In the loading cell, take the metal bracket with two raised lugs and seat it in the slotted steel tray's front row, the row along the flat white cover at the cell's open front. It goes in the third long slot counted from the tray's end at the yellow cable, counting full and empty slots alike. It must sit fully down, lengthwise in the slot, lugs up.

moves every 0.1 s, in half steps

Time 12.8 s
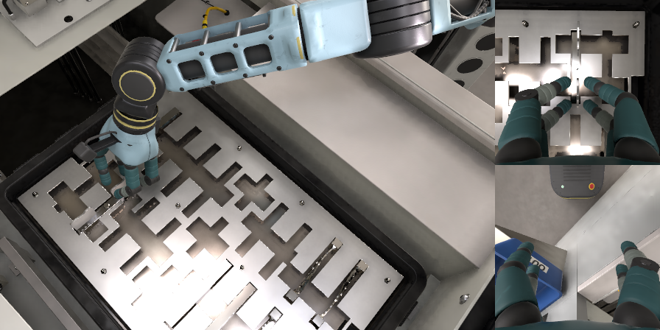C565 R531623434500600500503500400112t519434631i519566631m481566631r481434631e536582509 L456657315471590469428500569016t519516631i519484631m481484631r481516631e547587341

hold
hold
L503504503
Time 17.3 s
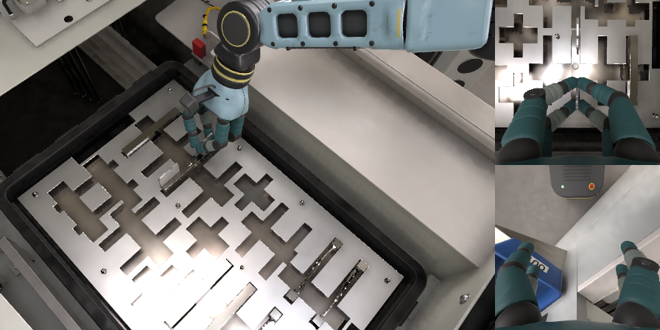C565 R531623434500600500503500400112t519434631i519566631m481566631r481434631e536582509 L490652332470590469428500569000t519505629i519493630m481494630r481506630e573570326

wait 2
Lt500474483m500539466r500462467
hold
L504502505
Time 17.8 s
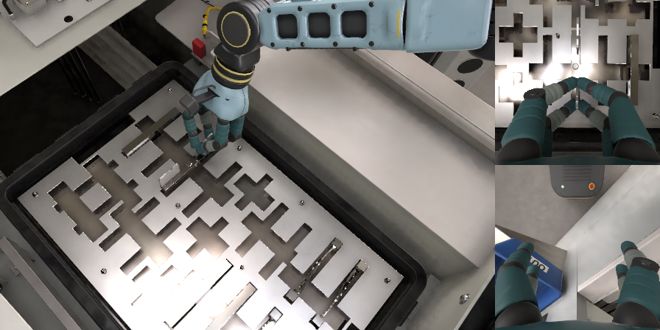C565 R531623434500600500503500400112t519434631i519566631m481566631r481434631e536582509 L490652332471591469428500569000t519505629i519493630m481494630r481506630e573570326

L507506505
L507510505
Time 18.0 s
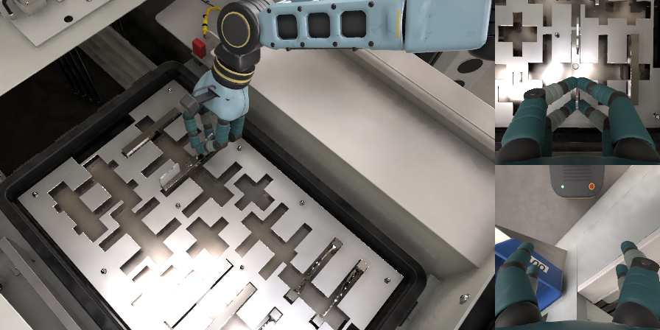C565 R531623434500600500503500400112t519434631i519566631m481566631r481434631e536582509 L490653332471591469428500569000t519505629i519493630m481494630r481506630e572570326

L505510503
L503510503
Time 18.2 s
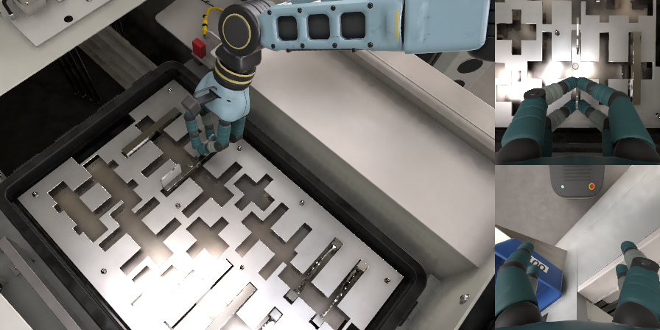C565 R531623434500600500503500400112t519434631i519566631m481566631r481434631e536582509 L491654333471591469428500569000t519505629i519493630m481494630r481506630e572571326

L503510503
L503512503
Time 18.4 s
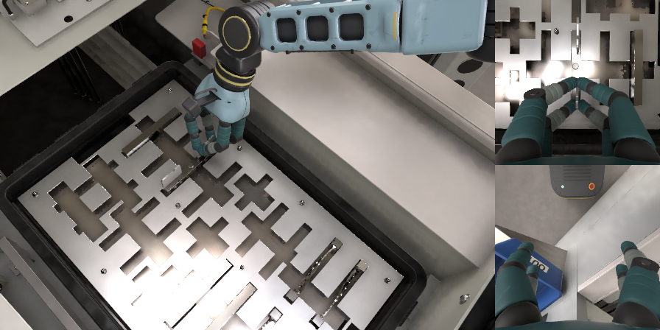C565 R531623434500600500503500400112t519434631i519566631m481566631r481434631e536582509 L491655333471591469428500569000t519505629i519493630m481494630r481506630e572571327

L503512503
L503512503
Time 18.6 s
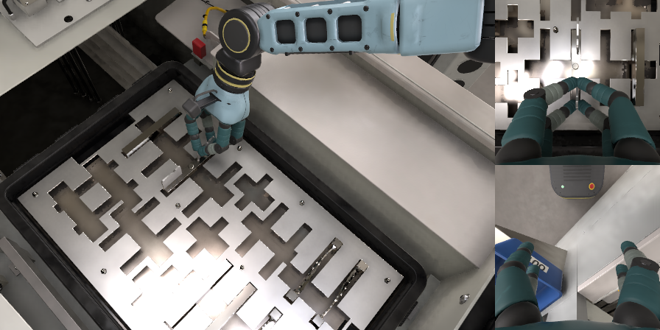C565 R531623434500600500503500400112t519434631i519566631m481566631r481434631e536582509 L491656333471590469428500569000t519505629i519493630m481494630r481506630e571571327

L501512502
L501510502
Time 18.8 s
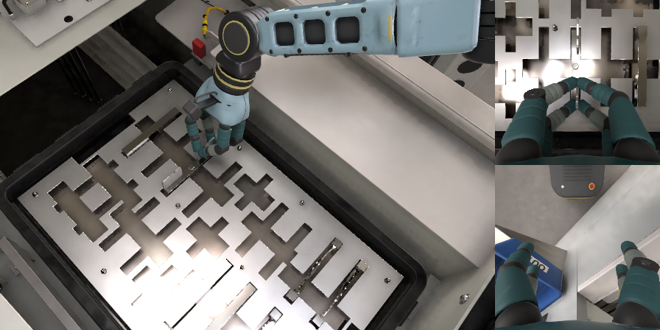C565 R531623434500600500503500400112t519434631i519566631m481566631r481434631e536582509 L491657333471591469428500569000t519505629i519493630m481494630r481506630e571571327

L501506502
hold
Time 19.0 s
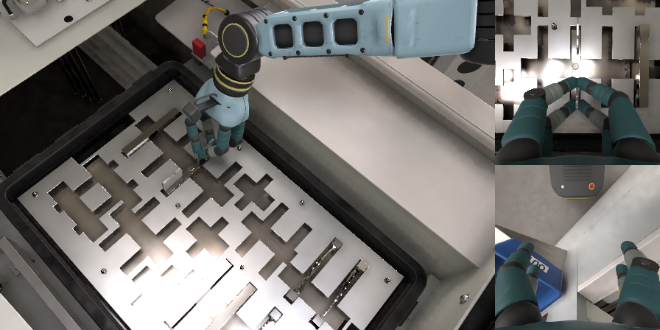C565 R531623434500600500503500400112t519434631i519566631m481566631r481434631e536582509 L491658333471591469428500569000t519505629i519493630m481494630r481506630e570572327

L504500502
hold
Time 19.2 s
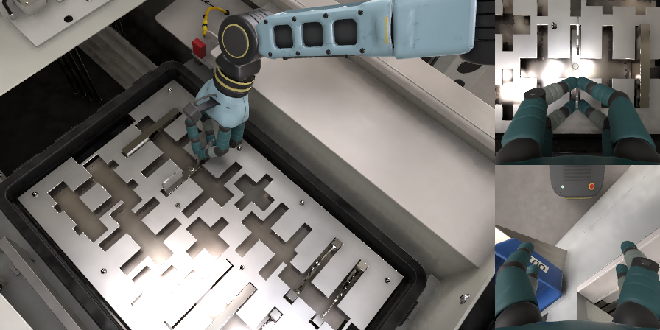C565 R531623434500600500503500400112t519434631i519566631m481566631r481434631e536582509 L491658333471591469428500569000t519506629i519493630m481494630r481506630e570572327

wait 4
L501500502t500475484m500539465
hold
L503500500
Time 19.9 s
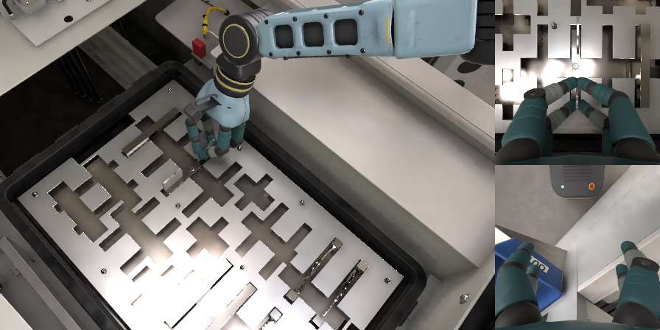C565 R531623434500600500503500400112t519434631i519566631m481566631r481434631e536582509 L491658333471590469428500569000t519506629i519494630m481494630r481506630e570572327

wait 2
Lt500484492i500526484m500527482r500474483
Lt500497499i500505498m500505498r500495498
Lt500502500i500498500m500498500r500502500
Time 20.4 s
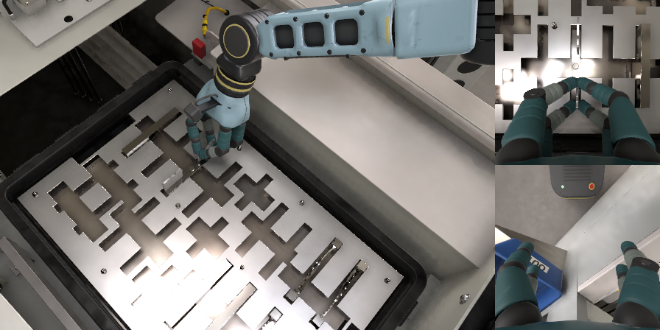C565 R531623434500600500503500400112t519434631i519566631m481566631r481434631e536582509 L491658333470590469428500569000t519506630i519493630m481493630r481507630e571572327

Lt500503500i500496500m500496500r500504500
L501502502t500506500i500494500m500494500r500506500
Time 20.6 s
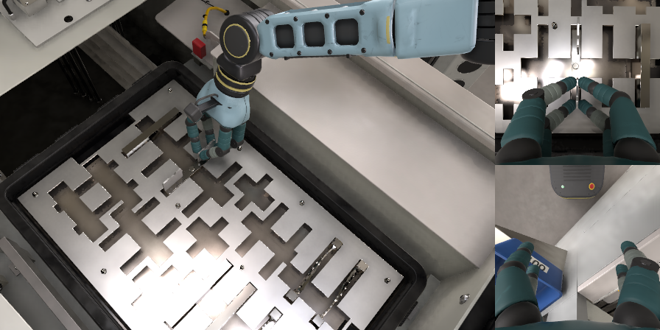C565 R531623434500600500503500400112t519434631i519566631m481566631r481434631e536582509 L491658333470590469428500569000t519508630i519491630m481492630r481508630e571572327

Lt500508500i500493500m500493500r500508500
Lt500506501i500495501m500492501r500510502
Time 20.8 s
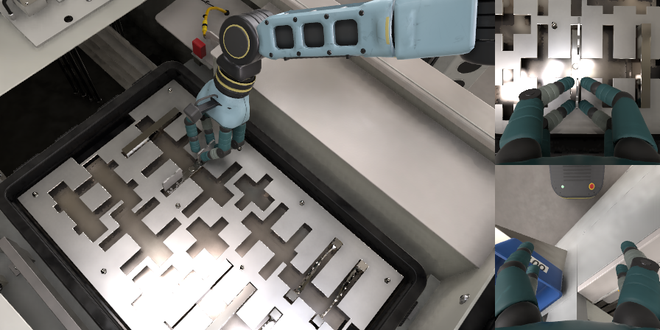C565 R531623434500600500503500400112t519434631i519566631m481566631r481434631e536582509 L491658333470590469428500569009t519513630i519487630m481490630r481510629e570572327

Lm500491502r500510502
L503496500m500491502r500508502
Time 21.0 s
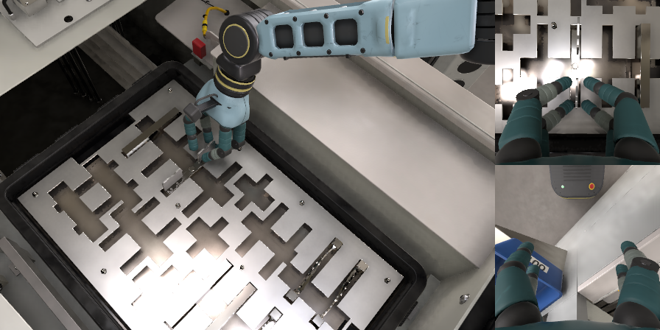C565 R531623434500600500503500400112t519434631i519566631m481566631r481434631e536582509 L491658333470590469428500569015t519516631i519485631m481486630r481515630e570572327

L503484500m500492502r500507502
L501468502t500509500i500491500m500484501r500515501
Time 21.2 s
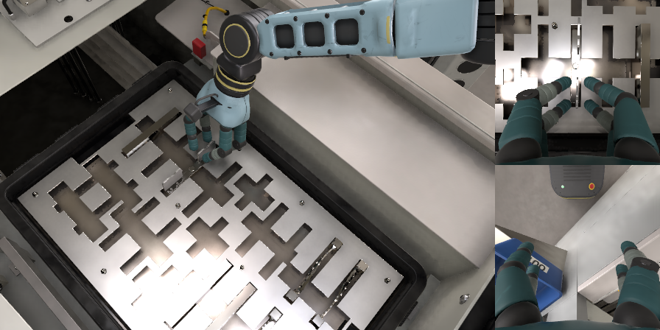C565 R531623434500600500503500400112t519434631i519566631m481566631r481434631e536582509 L491658333471591469428500569015t519516631i519484631m481482631r481519631e571572327

L503446503m500489500r500510500
L504428505m500496500r500504500
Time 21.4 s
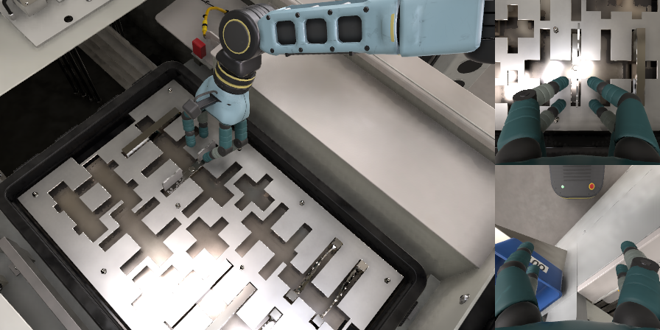C565 R531623434500600500503500400112t519434631i519566631m481566631r481434631e536582509 L491655333471590469428500569027t519522631i519479631m481473631r481527631e572571326

L508410506m500502500r500498500
L508402509m500503500r500497500
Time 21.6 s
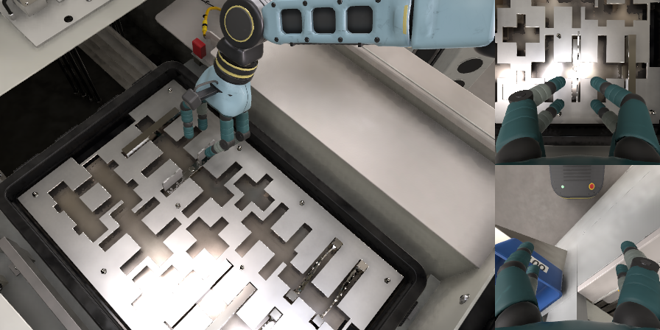C565 R531623434500600500503500400112t519434631i519566631m481566631r481434631e536582509 L491648333470590469428500569032t519525631i519476631m481473631r481527631e575569326

L509400511i500499500
L510406512
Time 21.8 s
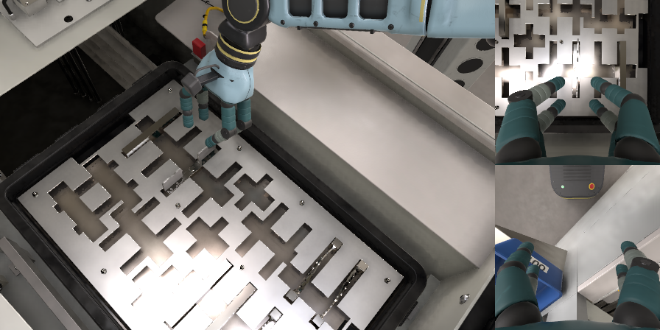C565 R531623434500600500503500400112t519434631i519566631m481566631r481434631e536582509 L491642333470590469428499569033t519525631i519476631m481475631r481526631e577567326

L513418513
L513434513
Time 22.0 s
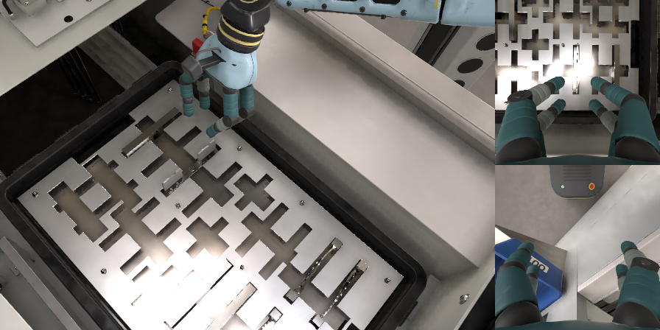C565 R531623434500600500503500400112t519434631i519566631m481566631r481434631e536582509 L492634334470590469428500569033t519525631i519475631m481475631r481525631e579565327

L511458509
hold
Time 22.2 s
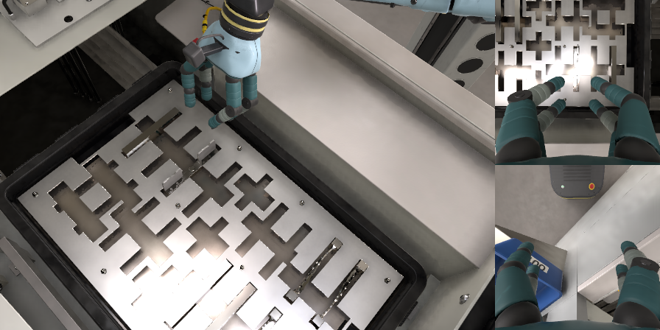C565 R531623434500600500503500400112t519434631i519566631m481566631r481434631e536582509 L493629335470590469428500569033t519525631i519475631m481475631r481525631e581564327

hold
hold
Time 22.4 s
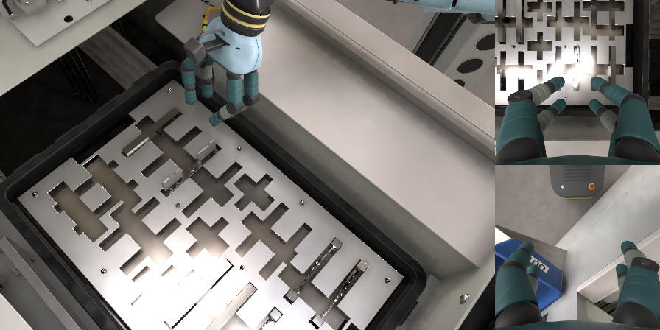C565 R531623434500600500503500400112t519434631i519566631m481566631r481434631e536582509 L493629335470590469428500569033t519525631i519475631m481475631r481525631e581564327

hold
hold
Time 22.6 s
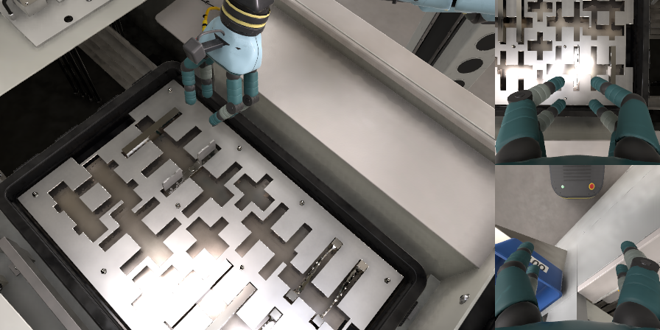C565 R531623434500600500503500400112t519434631i519566631m481566631r481434631e536582509 L493629335470590469428500569033t519525631i519475631m481475631r481525631e581564327

hold
hold
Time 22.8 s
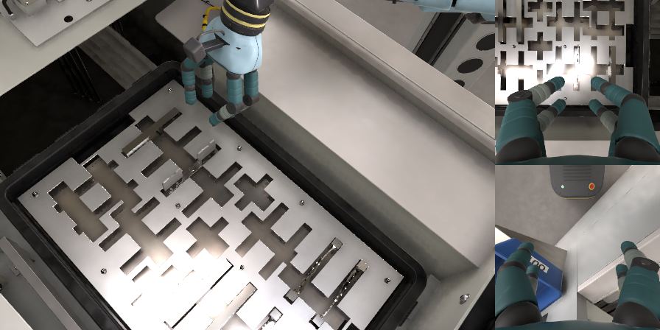C565 R531623434500600500503500400112t519434631i519566631m481566631r481434631e536582509 L493629335471590469428500569033t519525631i519475631m481475631r481525631e581564327

hold
hold
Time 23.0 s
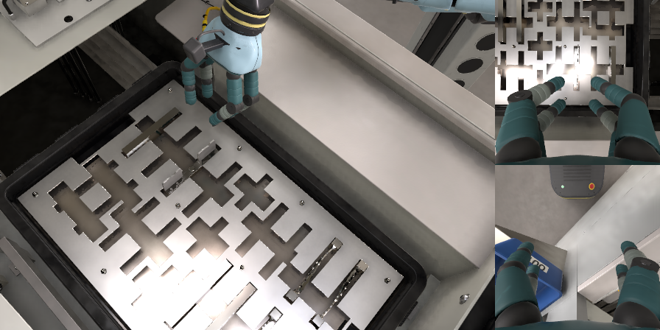C565 R531623434500600500503500400112t519434631i519566631m481566631r481434631e536582509 L493629335471590469428500569033t519525631i519475631m481475631r481525631e581564327

done
